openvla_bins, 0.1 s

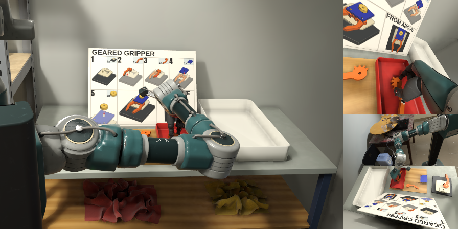R 14 70 1376, -6 90 43, 50 -34 80, 15, tips 15 25 124, 15 66 126, 7 45 62, -10 43 56, -22 42 51. Base. Camera 656, 7 -91 -41

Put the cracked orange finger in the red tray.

128 128 128 128 128 128 0 127 127 128 127 129 129 128 128 128 128 128 128 128 128 128 128 128 128
